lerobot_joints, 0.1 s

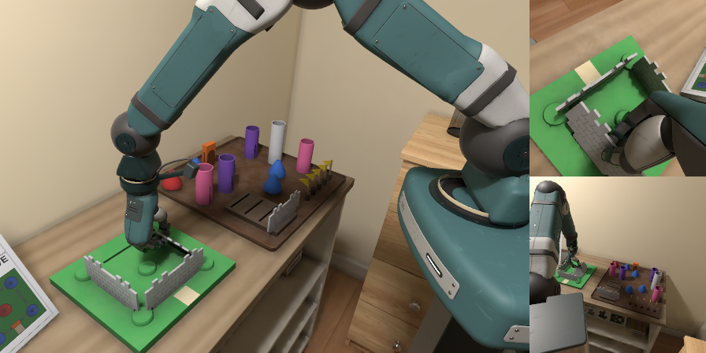R joints 8 52 90 36 -75, 570 -102 70, -22 -56 -80, 32 73 -60, 1, tips 16 37 124, 21 54 125, 4 52 125. Torso joints 741. Base. Camera 402 454 557, -4 -86 -51, -100 -1 9
{"j1.pos": 8.2, "j2.pos": 52.3, "j3.pos": 90.1, "j4.pos": 36.5, "j5.pos": -75.2, "grip.pos": 1, "thumb_x.pos": 16.0, "thumb_y.pos": 37.4, "thumb_z.pos": 124.2, "index_x.pos": 20.5, "index_y.pos": 54.0, "index_z.pos": 125.2, "middle_x.pos": 4.5, "middle_y.pos": 52.4, "middle_z.pos": 125.3, "t1.pos": 741.0, "forward.pos": 0.0, "left.pos": 0.0, "turn_left.pos": 0.0}

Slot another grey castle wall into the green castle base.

{"j1.pos": 8.3, "j2.pos": 53.0, "j3.pos": 89.6, "j4.pos": 36.8, "j5.pos": -75.9, "grip.pos": 0, "thumb_x.pos": 16.8, "thumb_y.pos": 40.7, "thumb_z.pos": 123.2, "index_x.pos": 21.1, "index_y.pos": 51.5, "index_z.pos": 124.3, "middle_x.pos": 4.2, "middle_y.pos": 50.6, "middle_z.pos": 124.7, "t1.pos": 741.1, "forward.pos": 0.0, "left.pos": 0.0, "turn_left.pos": 0.0}
